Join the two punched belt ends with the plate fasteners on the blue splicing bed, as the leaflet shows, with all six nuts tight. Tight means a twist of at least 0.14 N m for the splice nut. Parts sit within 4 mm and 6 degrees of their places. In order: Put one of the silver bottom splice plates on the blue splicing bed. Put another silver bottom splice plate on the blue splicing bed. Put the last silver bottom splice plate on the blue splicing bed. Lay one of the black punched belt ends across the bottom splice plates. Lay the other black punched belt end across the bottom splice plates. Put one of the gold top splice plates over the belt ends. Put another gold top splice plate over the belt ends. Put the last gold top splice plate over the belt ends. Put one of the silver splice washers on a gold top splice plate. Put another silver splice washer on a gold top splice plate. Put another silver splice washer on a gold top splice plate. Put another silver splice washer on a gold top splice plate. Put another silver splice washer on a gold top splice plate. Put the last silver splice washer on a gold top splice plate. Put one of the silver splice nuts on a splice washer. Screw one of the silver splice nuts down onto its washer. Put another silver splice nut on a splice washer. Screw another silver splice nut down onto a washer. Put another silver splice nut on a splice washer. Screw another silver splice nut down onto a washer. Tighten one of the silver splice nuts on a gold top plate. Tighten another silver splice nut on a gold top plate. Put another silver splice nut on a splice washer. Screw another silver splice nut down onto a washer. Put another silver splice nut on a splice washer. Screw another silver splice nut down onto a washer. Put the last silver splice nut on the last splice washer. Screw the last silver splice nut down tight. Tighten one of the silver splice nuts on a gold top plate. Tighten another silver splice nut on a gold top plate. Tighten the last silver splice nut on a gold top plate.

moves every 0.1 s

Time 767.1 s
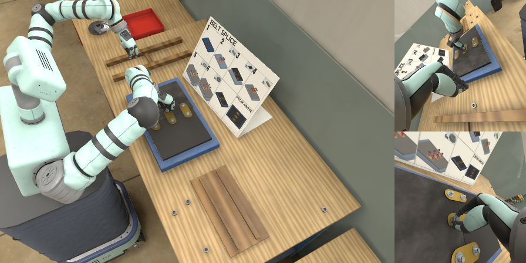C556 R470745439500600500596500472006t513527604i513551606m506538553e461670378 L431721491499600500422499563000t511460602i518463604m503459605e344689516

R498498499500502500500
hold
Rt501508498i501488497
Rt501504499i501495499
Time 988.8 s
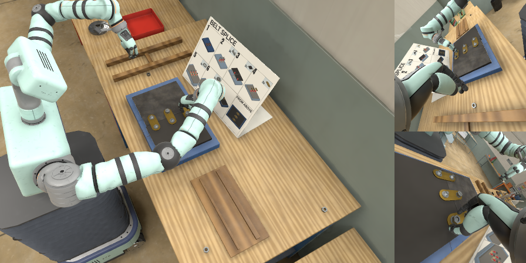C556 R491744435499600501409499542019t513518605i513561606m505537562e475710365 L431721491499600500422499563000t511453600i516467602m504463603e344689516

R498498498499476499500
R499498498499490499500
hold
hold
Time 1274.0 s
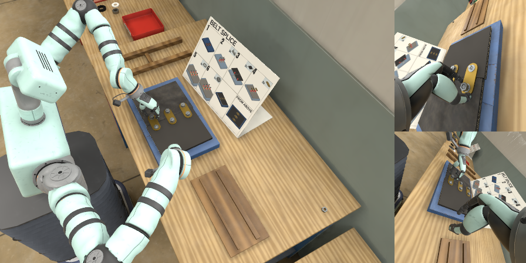C556 R482722366500600500497500600017t513519605i513560605m505536562e449679280 L455744431499600499401499515018t513482604i513438605m506463562e396669495

L500498500500449499500
L499498499501448500500e527475451
L499498499502448500500e523468438
L499498500502449500500e518471435
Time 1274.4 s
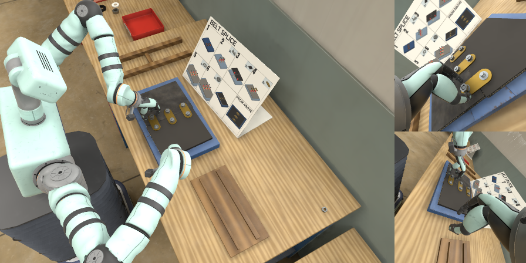C556 R482722366500600500497500600017t513519605i513560606m505536562e449679280 L455745431500600499419499441018t513482604i513438605m506463562e407658475

L499498501502448500500
L498497502501450500500
L497498501501459500500e507493455
L499498500501470500500e502492458
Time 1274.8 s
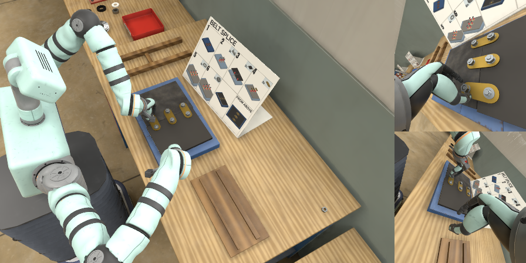C556 R482722366500600500497500600017t513519605i513560605m505536562e449679280 L455744431501600499474500403018t513482604i513438605m506463562e411651452

L499498500501485500500e500496473
hold
L499498500
L499498501500500500500
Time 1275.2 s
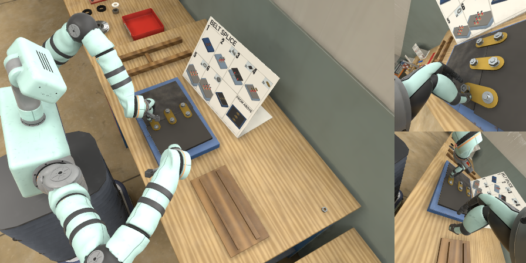C556 R482722366500600500497500600017t513519605i513560605m505536562e449679280 L455744431501600500482500402018t513482604i513438605m506463562e410650445

Lt500498500i500503500
Lt500496500i500504500
Li500504500
Li500504500
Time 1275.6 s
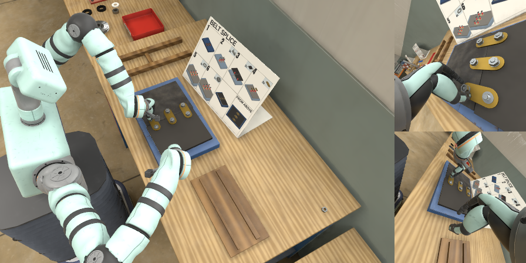C556 R482722366500600500497500600017t513519605i513560606m505536562e449679280 L455744431501600500482500402013t513479604i513442605m506463562e410650445

Lt500497501i500504500
Li500505500
Lt500497500i500505500
Lt500495500i500505500
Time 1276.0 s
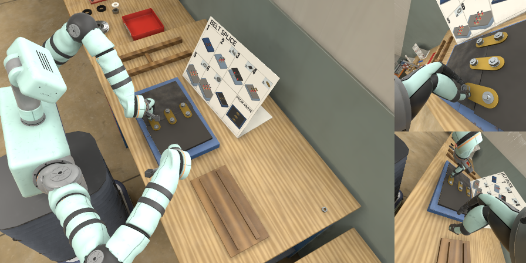C556 R482722366500600500497500600017t513519605i513560605m505536562e449679280 L455744431501600500482500402008t513476605i513448605m506463562e410650445

Lt499495500i500505500
Lt500499500i500501500
Lt500495498i501505498m500500499
Lt501491497i502509497m500500497
L498499500500502500500t501489496i502511496
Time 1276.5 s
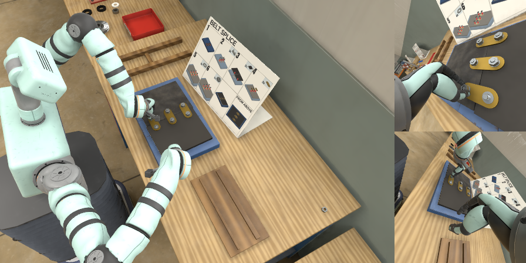C556 R482722366500600500497500600017t513519605i513560605m505536562e449679280 L455744431501600500482500402006t513474604i513449605m506463560e410650445

L498499500500513500500t501490497m500500497
L499499500500526500500t500490497i501511496m500500497
L499499501500538500500
L498499501500547500500m500500497
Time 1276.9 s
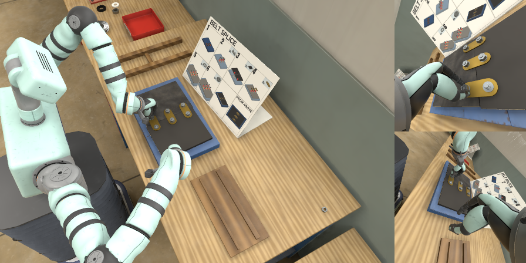C556 R482722366500600501497499600017t513519605i513560605m505536562e449679280 L455744431500600500440501420005t514474604i513450605m506463557e409649454

L498499501500551500500
L498499501500551500500
L498499501499551500500m500500498
L498499501499552500500
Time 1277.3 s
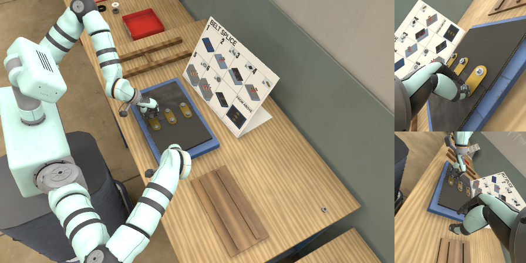C556 R482722366500600501497499600017t513519605i513560605m505536562e449679280 L455744431500600500401500486005t514474604i513449605m506463555e403656478

L498499501500551500500
L498499501500549500500m500499498
L498499501499543500500e488500511
L499499502499535500500e494493500
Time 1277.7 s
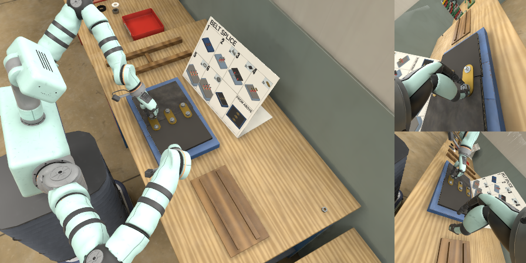C556 R482722366500600501497499600017t513519605i513560605m505536562e448679279 L455744431500600501415499553005t514473604i513449605m506462553e395661491

L500499502499531500500e499513510
L501499501500535500500e501548529
L500499502500543500500e505565530
L499499503499548501500
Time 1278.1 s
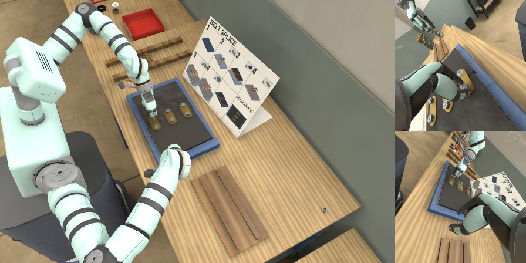C556 R482722366500600500497500600017t513519605i513560605m505536562e449679280 L455744431501600502450499587005t514473604i513449605m506462553e395677500

L499499502498550501500
L498499500498545501500
L499499500499536500500t498493498i502513496
L499499501500523500500e515507488
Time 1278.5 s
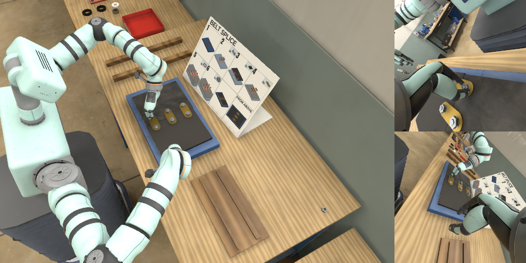C556 R482722366500600500497500600017t513519605i513560605m505536562e449679279 L455744431501600500518500598005t514473604i513448605m506462553e403691498

L499499501500510500500
hold
hold
L499499501i502512496
Lt500496499i501506498
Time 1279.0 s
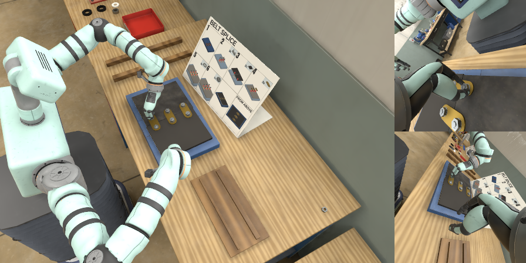C556 R482722366500600500497500600017t513519605i513560605m505536562e449679280 L455744431501600500523500597005t513473604i513448605m506462553e405691496

Lt500501500i500499500
Le502506500
Lt500502500i500499500
Lt500502500i500498500
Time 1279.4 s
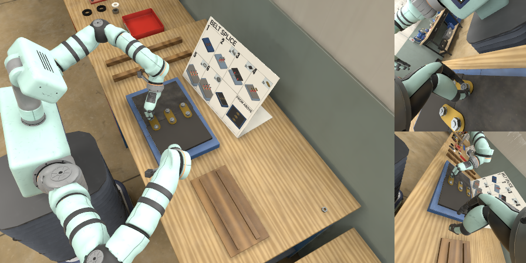C556 R482722366500600500497500600017t513519605i513560605m505536562e449680280 L455744431501600500523500597008t514474604i513446606m506462553e405692496

Lt500504500i500497500
Lt500507500i500492499m500501504
L498499500i500494500m500501505
Lt499504500i500496500
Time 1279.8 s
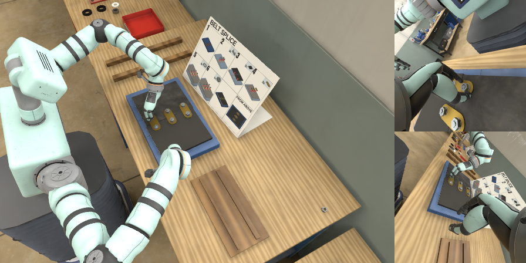C556 R482722366500600500497500600017t513519605i513560605m505536562e448680279 L455744431501600500523500597017t513481604i513439605m506463556e405692496

Lt499502500m499500505
L499499500500492500500m499500505e497504503
L499498500500481500500
L498498501500468500500
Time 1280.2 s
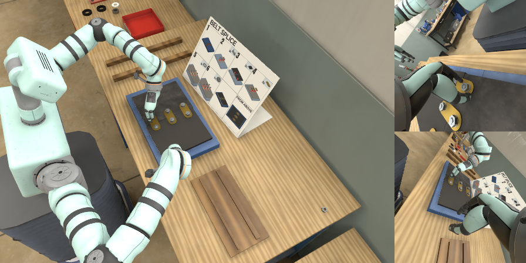C556 R482722366500600500497500600017t513519605i513560606m505536562e448679279 L455744431501600501502499600018t513482604i513438605m505463561e402692498

L498499501500456500500m500500501
L498499501500451500500
L499498500499452499500e486459498
L499498500499454499500i500501500e493457489
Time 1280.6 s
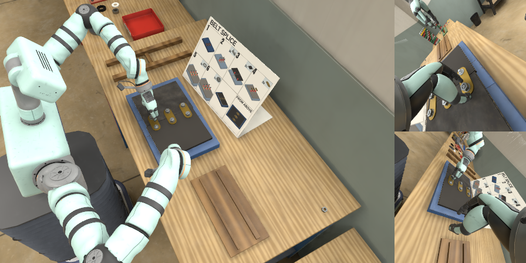C556 R482722366500600500497500600017t513519605i513560605m505536562e448679279 L455745431500600501436499577018t513482604i513438605m505463562e394679501

L498498500499457500500
L498498500500458500500
L499498500500454499500
L499498500500450499500
